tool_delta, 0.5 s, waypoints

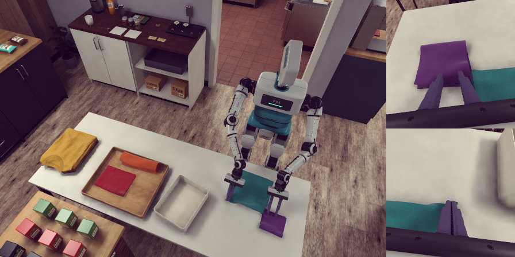R 230 1703 791, -27 78 -56, -90 0 43, 2. L 508 1701 690, -23 74 -64, -94 0 33, 38. Base. Camera 1721, 0 77 64, 100 1 0

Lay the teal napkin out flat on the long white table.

R538478414513511485498 L499499502500500500501 B500500500
